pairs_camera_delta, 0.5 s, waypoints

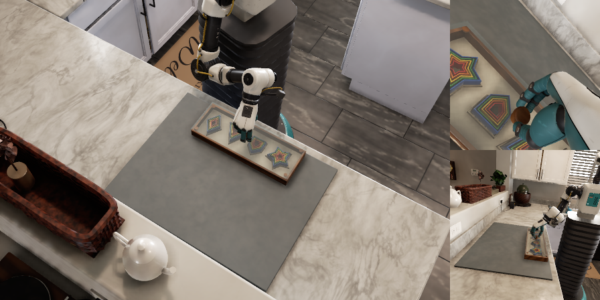R 88 -57 1873, 1 54 84, -30 80 -51, 20, tips 15 29 124, 24 64 125, 5 65 125, -10 42 56, -22 41 51. Base. Camera 1642, 1 -53 -85

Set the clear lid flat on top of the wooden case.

position x=+0 y=+4 z=+6 rotation rx=+0.5 ry=-0.5 rz=-0.3 grip=-15 thumb thumb_x=+4 thumb_y=+31 thumb_z=-13 index index_x=-3 index_y=-17 index_z=-6 middle middle_x=+0 middle_y=-14 middle_z=-6 ring ring_x=+0 ring_y=-1 ring_z=+1 little little_x=+0 little_y=+0 little_z=+0 | base forward=+0 left=+0 turn_left=+0.0
